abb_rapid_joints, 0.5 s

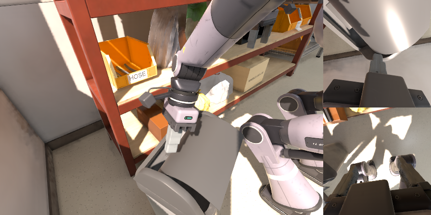R joints 87 11 -94 105 -94 87 -85, 341 1 500, 0 0 -100, 0 -100 0, 94. L joints 37 105 -84 112 61 -55 -83, 190 602 388, -10 35 -93, -94 28 20, 0. Torso joints 115. Camera -24 750 713, 68 -41 -60, -56 -82 -7
T_ROB_R: MoveAbsJ [86.7,10.7,-93.7,105.3,-94.2,86.7,-85.2], vmax, fine, tool0;
T_ROB_R: g_MoveTo 94.0;
T_ROB_L: MoveAbsJ [36.6,105.4,-83.8,112.0,60.8,-54.9,-82.6], vmax, fine, tool0;
T_ROB_L: g_MoveTo 0.0;
Set_torso [114.8];

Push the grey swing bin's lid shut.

T_ROB_L: MoveAbsJ [35.3,114.3,-93.8,124.0,52.3,-49.6,-74.1], vmax, fine, tool0;
